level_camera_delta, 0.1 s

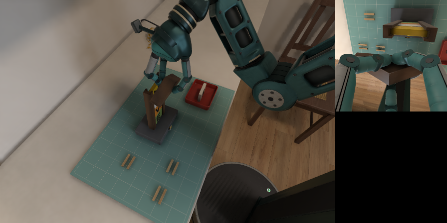R -12 373 346, -20 97 -14, 79 24 56, 21, tips 0 -8 145, 9 5 147, -33 19 153. Camera 664, 0 83 56, 100 -1 0

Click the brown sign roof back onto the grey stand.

R478487530498500503486t500511493i479488483m543476475
